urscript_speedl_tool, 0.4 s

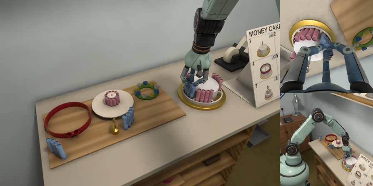R 192 459 628, -3 99 12, -78 -10 62, 14, tips 0 -13 147, 15 9 148, -12 6 146. Base. Camera 552, -2 63 78, 100 3 0

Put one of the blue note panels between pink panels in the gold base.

speedl(in_tool([-0.005, 0.000, 0.022, 0.14, 0.15, -0.09]), a=5)
rq_move(254)
set_thumb([0.000, 0.000, 0.000])
set_index([0.000, 0.000, 0.000])
set_middle([0.000, 0.000, 0.000])
set_base([0.000, 0.000, 0.000])
